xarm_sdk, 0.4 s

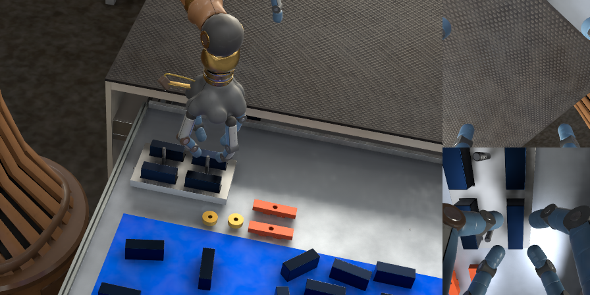R 729 -149 75, 0 0 -100, 60 80 0, 51, tips 0 -36 179, 35 0 179, 0 35 179, -36 0 179. L 671 94 276, 0 0 -100, 0 -100 0, 195, tips 0 110 179, 110 0 179, 0 -110 179, -110 0 179. Camera 1051 -1281 1147, -19 71 -68, 94 33 8
right.set_servo_cartesian([729.0, -149.2, 74.9, -180.0, 0.0, 143.3])
right.set_gripper_position(224)
right.move_thumb(0.0, -35.8, 178.6)
right.move_index(35.3, -0.1, 179.3)
right.move_middle(0.2, 35.3, 179.0)
right.move_ring(-35.8, -0.1, 178.8)
left.set_servo_cartesian([670.8, 93.9, 276.1, -180.0, 0.1, 0.0])
left.set_gripper_position(850)
left.move_thumb(0.0, 109.8, 178.8)
left.move_index(109.8, 0.0, 178.8)
left.move_middle(0.0, -109.8, 178.8)
left.move_ring(-109.8, 0.0, 178.8)

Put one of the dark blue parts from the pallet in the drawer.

right.set_servo_cartesian([730.3, -150.4, 73.9, -180.0, 0.0, 143.3])
right.set_gripper_position(222)
right.move_thumb(0.0, -35.4, 179.4)
right.move_index(34.9, -0.3, 178.6)
right.move_middle(0.0, 34.8, 178.3)
right.move_ring(-35.9, -0.1, 178.7)
left.set_servo_cartesian([670.5, 94.0, 276.3, -179.9, 0.1, 0.0])
